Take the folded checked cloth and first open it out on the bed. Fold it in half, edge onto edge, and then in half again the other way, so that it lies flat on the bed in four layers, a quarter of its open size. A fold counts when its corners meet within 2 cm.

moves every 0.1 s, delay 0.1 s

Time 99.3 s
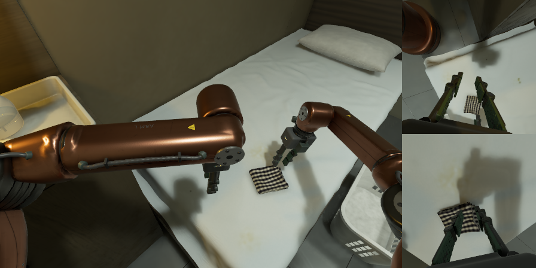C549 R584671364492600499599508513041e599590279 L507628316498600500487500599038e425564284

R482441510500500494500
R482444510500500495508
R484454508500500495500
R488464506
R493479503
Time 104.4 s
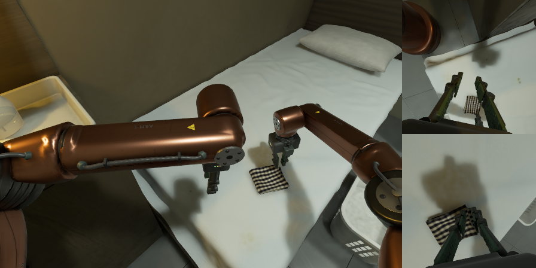C549 R584675364519598503597480513025e592586281 L507627316498600500487500599038e425564284

R486448506499500509500
R485446506498500510520
R484446507498500511500
R484448507498500510513
R486458506499500509500
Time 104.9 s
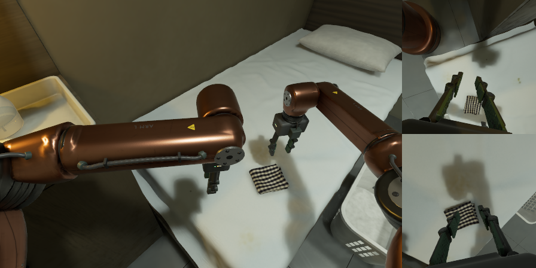C549 R578654367506600501599494513059e591582281 L507627316498600500487500599038e425564284

R489468504499500506500
R494480502499500504500
hold
R499496500500500501500
hold
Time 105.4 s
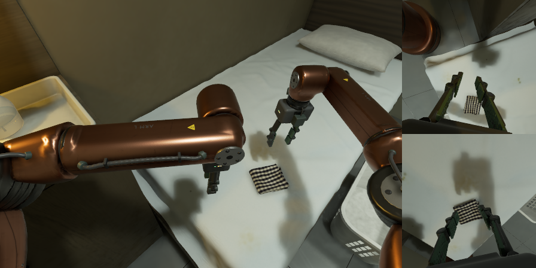C549 R576646368500600500599500513060e588581282 L507627316498600500487500599038e425564284

hold
hold
hold
R501503498499495500500
R503508496498490499500
R506515493497482499500
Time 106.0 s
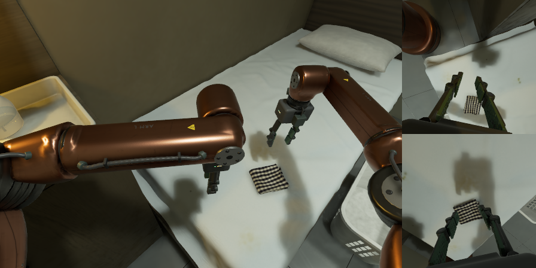C549 R576647368500600499599500517060e588582282 L507627316498600500487500599038e425564284

R508522491496475498497
R510526489494469498500
R511528488493466499500
R511529488493465499500
R512530488492464500500
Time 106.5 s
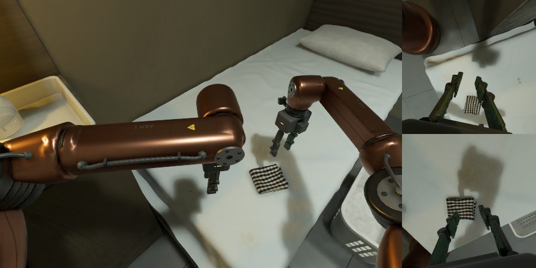C549 R580657364504600493584501554057e590586282 L507627316498600500487500599038e425564284

R512530488492464501500
R511530488492464501500
R511530488492465502497
R512530487491465502500
R512529488491465503500
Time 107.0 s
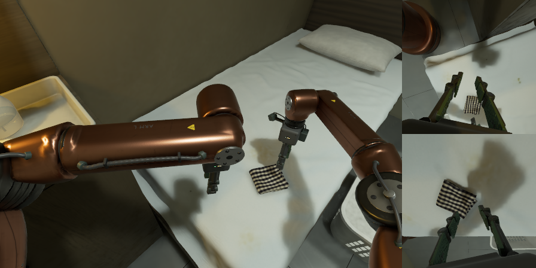C549 R584669359508598484549510587054e590593283 L507627316498600500487500599038e425564284

R511530488491467503500
R509529490493472503500
R507529492494479502500
R504525496497487501500
R502521498
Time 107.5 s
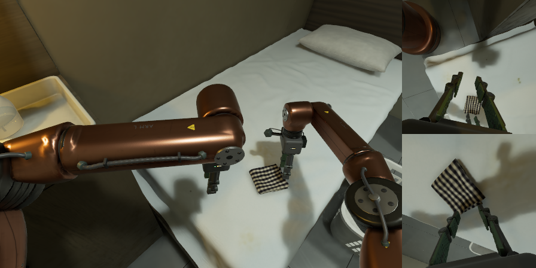C549 R587680355511597478515520597054e589601285 L507627316498600500487500599038e425564284

R501517499
R502513499
R501509499
R501505500500500500500
hold
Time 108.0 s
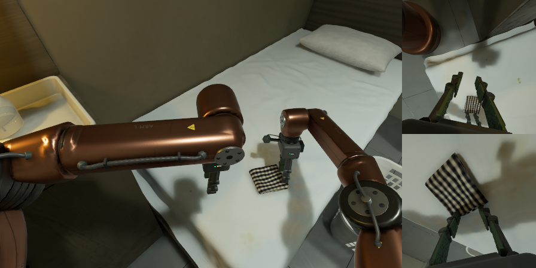C549 R588686355511597478513520597054e589604285 L507627316498600500487500599038e425564284

hold
hold
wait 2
R499500500500498500503
R499500501500497500506
R499500501501496500500
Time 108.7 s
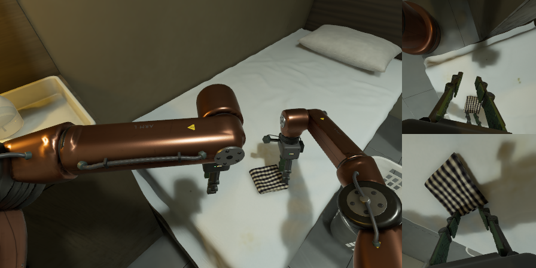C549 R588686355512597478512520597058e589604285 L507627316498600500487500599038e425564284

R499500502502495500504
R499500502502495500500
R499499502502495500500
hold
hold
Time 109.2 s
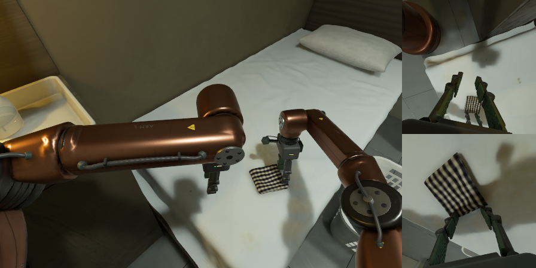C549 R588686356513597481506519598064e590602284 L507627316498600500487500599038e425564284

hold
hold
hold
R500500500498500501500
R501501500497500501500
hold
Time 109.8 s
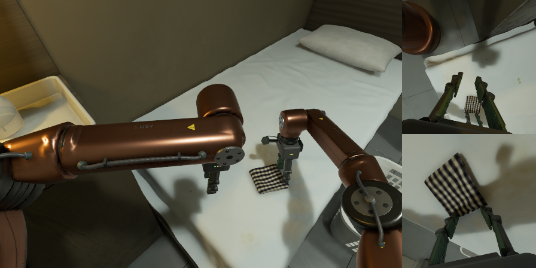C549 R588686356512597480505520598064e589604285 L507627316498600500487500599038e425564284

R500501500498500500505
R500501500499499500500
R500501501500498500509
R500500501501497500500
R500500501502497500500
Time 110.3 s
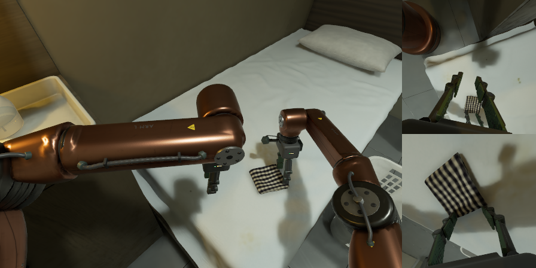C549 R588686357512597479504521598073e587605285 L507627316498600500487500599038e425564284

hold
hold
hold
R499499500
hold
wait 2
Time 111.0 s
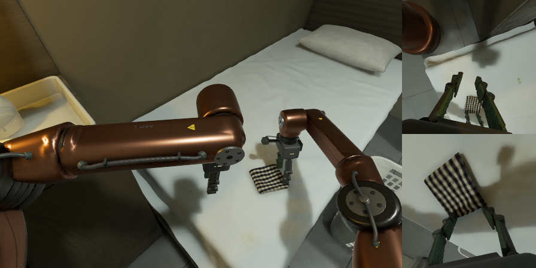C549 R588686357513597480502519598073e588604285 L507627316498600500487500599038e425564284

R501493500
R502486500500501500490
R502478498499504499500
R501474497499508499490
R500475496498510499490
R500478496498509500494
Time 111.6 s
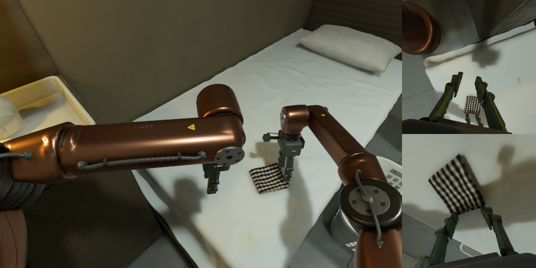C549 R588680357513597479507520598062e589601285 L507627316498600500487500599038e425564284

R500485497499506500500
hold
hold
hold
hold
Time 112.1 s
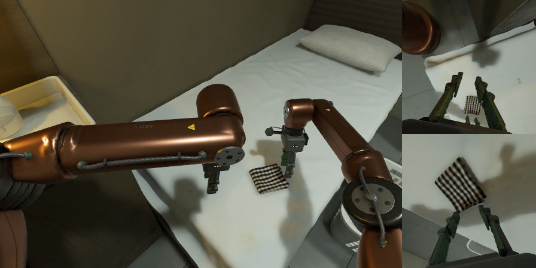C549 R588676356511597477514521597057e588599285 L507627316498600500487500599038e425564284

hold
R500504498499499501497
R501510497498497503494
R502517496497495504500
R502520496496494505500
R501520496
R501517497498497502500
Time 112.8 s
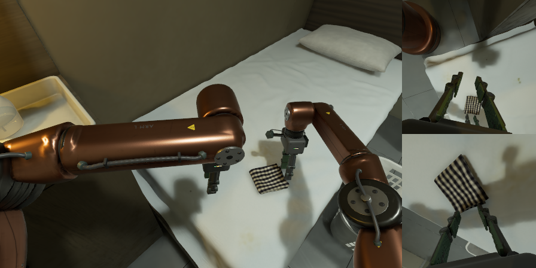C549 R589681355508596474508525596051e587605285 L507627316498600500487500599038e425564284

R501515498
R501512499
R500509500
hold
hold
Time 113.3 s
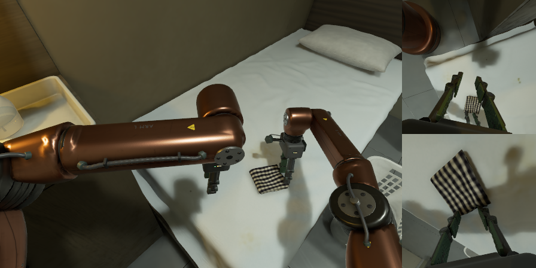C549 R589686354508596473506526596051e586609286 L507627316498600500487500599038e425564284

hold
hold
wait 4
R500502499501499501500
R499502499501498501504
R499502500502498501500
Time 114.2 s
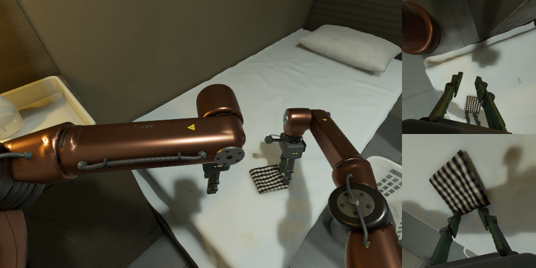C549 R589686354507596474505525597051e588608285 L507627316498600500487500599038e425564284

R499501500502498500505
R499501500503498500500
R499501500503498500503
R499501501503498500500
R500501501502498500500
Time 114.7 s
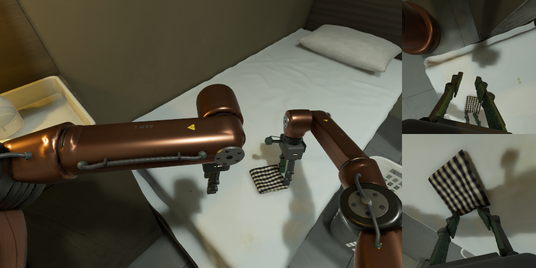C549 R589687355508597478503522597059e591605284 L507627316498600500487500599038e425564284

hold
R500501500
hold
R500501499
hold
hold
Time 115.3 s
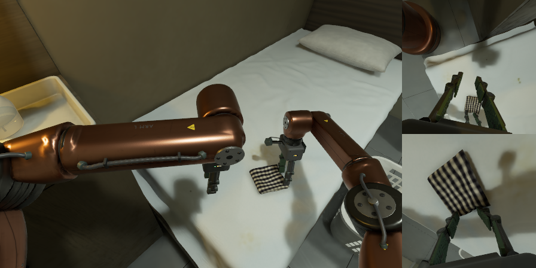C549 R589687355508597479501521598059e592604284 L507627316498600500487500599038e425564284

hold
R500500500501500499503
hold
R500500501502499498500
R500499501
R499499501502499498500
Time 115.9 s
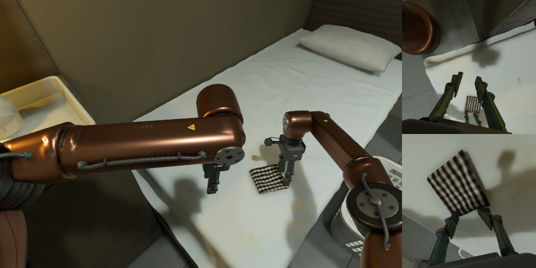C549 R589687355510598480501520598062e593603283 L507627316498600500487500599038e425564284

hold
hold
R500499500
hold
hold
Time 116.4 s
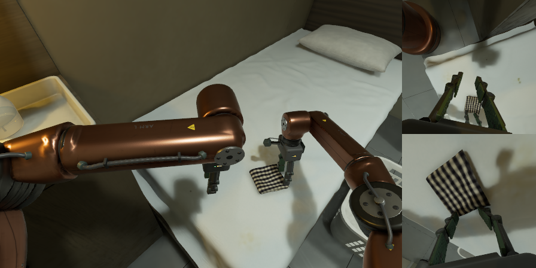C549 R589687355511598482501518598063e593602283 L507627316498600500487500599038e425564284

hold
R500499501499500499500
R500498501498500499500
R500497502
R500496502498501499500
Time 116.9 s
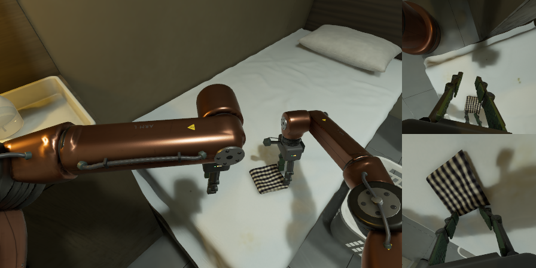C549 R589686355512597480501520598063e591603284 L507627316498600500487500599038e425564284

R501489502
R500482501499502499500
R499474503502508499500
R495471504504516498500
R492469507507525497500
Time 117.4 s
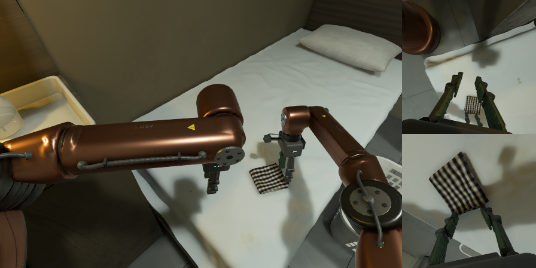C549 R588681356512597479506520598064e590601284 L507627316498600500487500599038e425564284

R490470508508531497500
R488469510509534497500
R488469510509536498497
R487468510509536498497
R487469510508536499500
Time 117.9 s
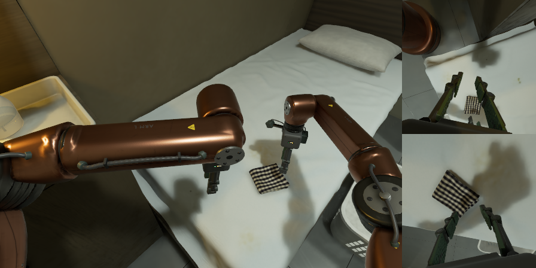C549 R585669360509599486546509588062e591593283 L507627316498600500487500599038e425564284

R487469510508536499500
R488469510507537500500
R488469510507537500500
R488469510507537501500
R488469510507536501500
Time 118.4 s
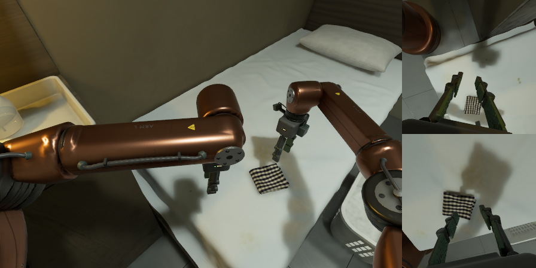C549 R580657364504600493583500556061e590587282 L507627316498600500487500599038e425564284

R488470510506535502500
R490475508505529502500
R492481506504523502500
R495488503502514501500
hold
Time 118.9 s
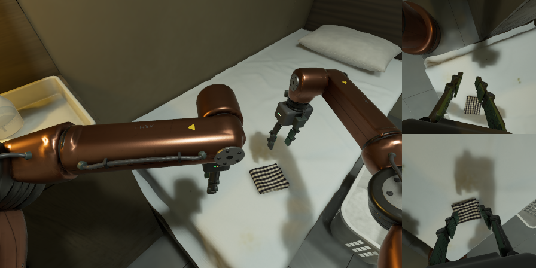C549 R576647367501600499598500518061e589583282 L507627316498600500487500599038e425564284

hold
R500499500
hold
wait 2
R499506499500497500500
R499514498500494500503
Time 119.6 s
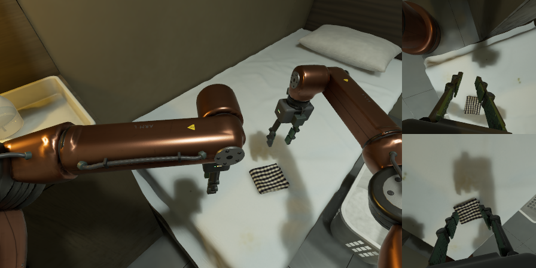C549 R575646368500600500599500514061e589583282 L507627316498600500487500599038e425564284

R498526497500489501500
R498537497500484502504e509512500
R498545496499481502500e508516500
R498549495499479503500
R497551494499478503500
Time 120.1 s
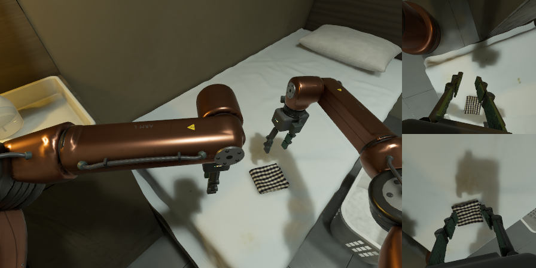C549 R575658367499600499595501531066e592588282 L507627316498600500487500599038e425564284

R497551495499478503504
R497549496500480503500
R497545497500485502500
R499537497500490501500
R499528499
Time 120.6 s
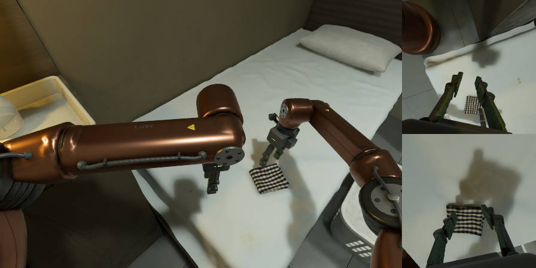C549 R574678365496600497583505555070e593598283 L507627316498600500487500599038e425564284

R500520499
R500515500
R501510499500501500500
R502505499500502500500
R503501499
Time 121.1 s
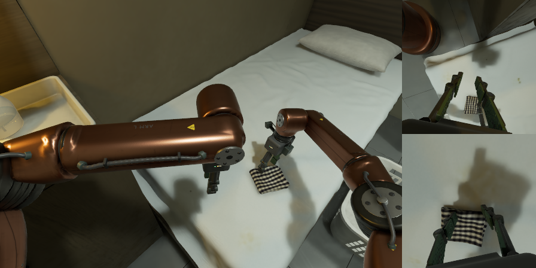C549 R574685365496600497582505557070e593602283 L507627316498600500487500599038e425564284

R504500499500502500500
R504500499500502500500
R503500499500503500500
hold
hold
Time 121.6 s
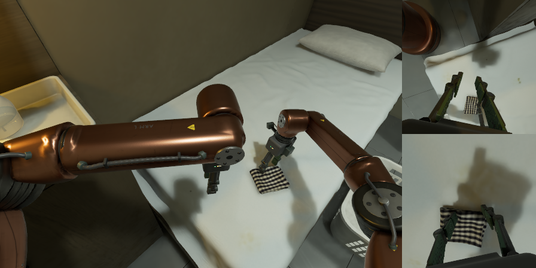C549 R575686365495600497584506554070e594602283 L507627316498600500487500599038e425564284

hold
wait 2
R501493500
R501487500
R501479500501501500500
R500473500501504500497
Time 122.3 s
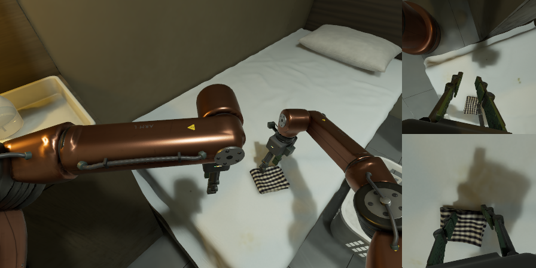C549 R575684365495600497584506554070e594600283 L507627316498600500487500599038e425564284

R500463502501509499500
R500454503500515498500
R500444504500519498500
R501439504500522497500
R501438504501522497500
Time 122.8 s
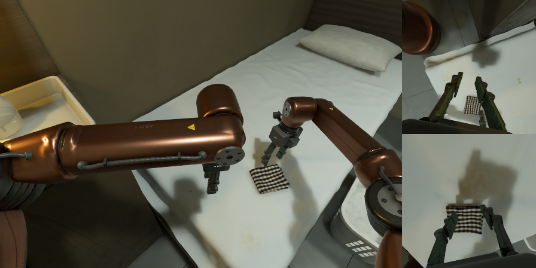C549 R575668366497600498592504540067e594591282 L507627316498600500487500599038e425564284

R501441504501521497500
R500451504501517498500
R501462503501513499500
R500477501500508499500
hold
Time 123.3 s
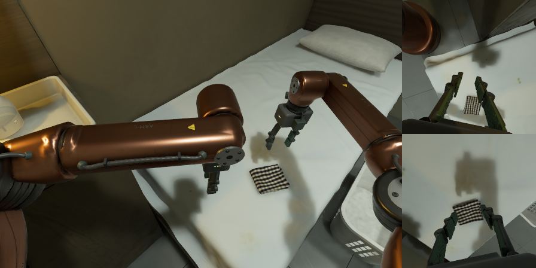C549 R576648368499600500599501516067e591583281 L507627316498600500487500599038e425564284

hold
hold
hold
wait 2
R502504498500496500497
R504509496498491500496
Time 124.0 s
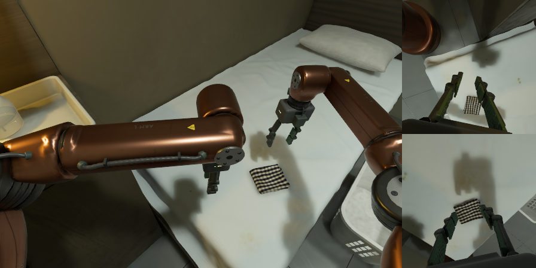C549 R576646367500600500599500514067e590583281 L507627316498600500487500599038e425564284

R507518493496483500500
R509525491494475501500
R511531489493470501500
R513533487493467502495
R514535486492466502500
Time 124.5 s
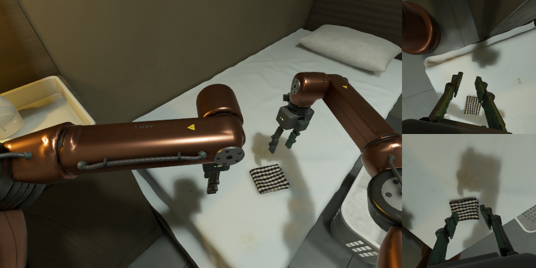C549 R579654365500600494592503540062e591589282 L507627316498600500487500599038e425564284

R514535486492466503496
R513535487492466504500
R513535487492466505500
R513535487492466505500
R513535487492467506497
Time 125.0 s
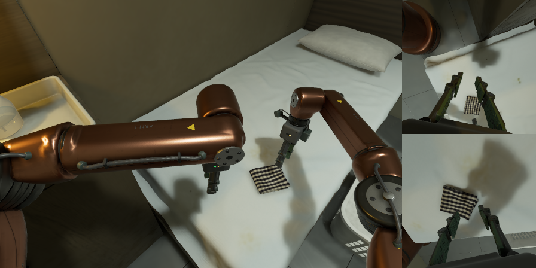C549 R584668360500599483564513576055e590599284 L507627316498600500487500599038e425564284

R510535489493473505500
R507534492495480504500
R504529495
R502524497
R501518499
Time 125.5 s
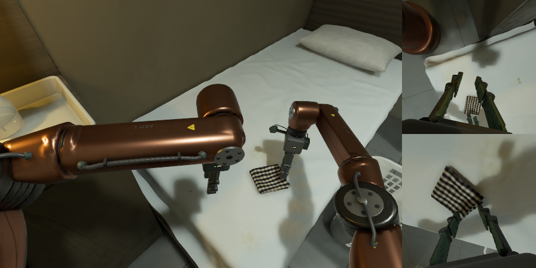C549 R588682356501597476537522590052e587608285 L507627316498600500487500599038e425564284

R500515500500499500500
hold
R500505500
hold
hold
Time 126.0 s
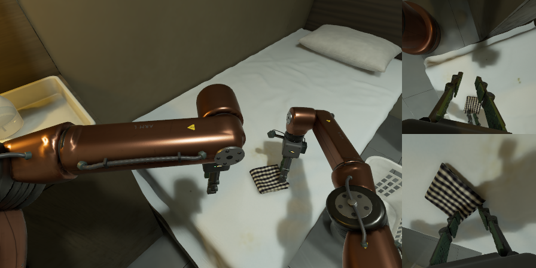C549 R588686356501597476536522591052e586611286 L507627316498600500487500599038e425564284

hold
R500501499500498500503
R501501498499496500506
R501501497500495499500
R501501497501494499503
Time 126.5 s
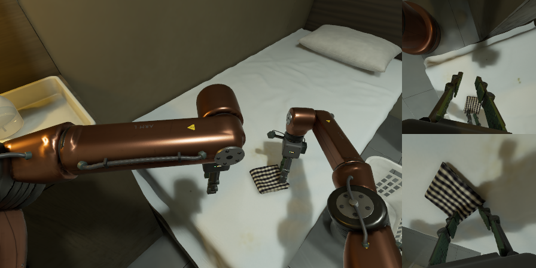C549 R588686356502597475533523592058e586611286 L507627316498600500487500599038e425564284

R501500497501494499500
R500500496501494500500e512485496
R500500497501496500500e508489497
Re506492498
hold
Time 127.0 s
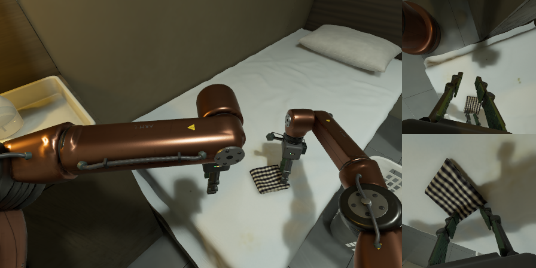C549 R588686355504597477527521594061e591606284 L507627316498600500487500599038e425564284

hold
hold
hold
R500501499501500500500
R500502499503500501503
R500502498504498501503
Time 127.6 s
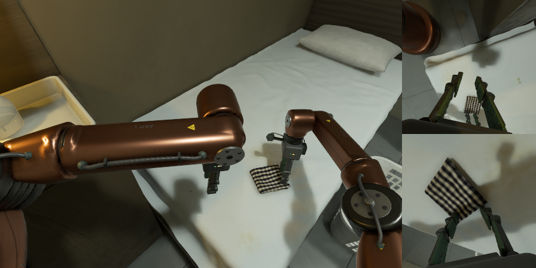C549 R588686355504598478527520594061e593605284 L507627316498600500487500599038e425564284

R500501497504497500504
R500501497503496500500
R500500497502496500500
hold
R500500498500498500500
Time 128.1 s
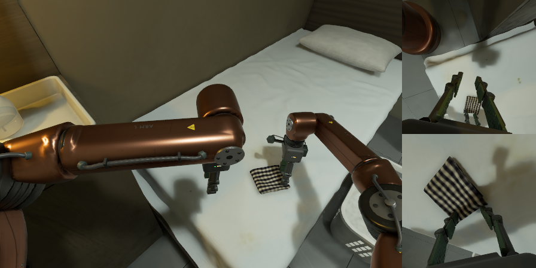C549 R588687354505598483523515596066e598601281 L507627316498600500487500599038e425564284

R500500499
hold
hold
R500499501497499500500
R500498501494499499500
R499499502
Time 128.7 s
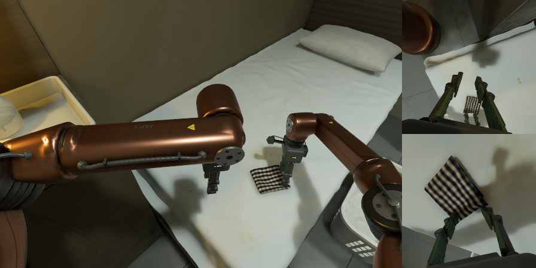C549 R588687354505598482522517596066e595602282 L507627316498600500487500599038e425564284

R497499503
R496499503
R496499504
R496500504
R496500504
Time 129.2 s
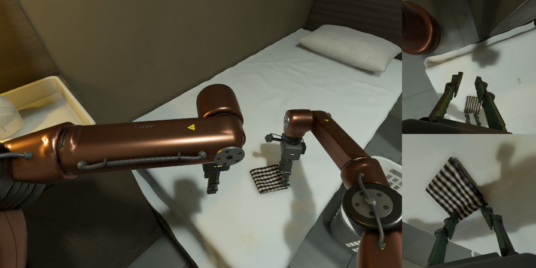C549 R587686355506597478521520596066e590606285 L507627316498600500487500599038e425564284

hold
hold
hold
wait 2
R501494500500502500500
R502487500501504500500
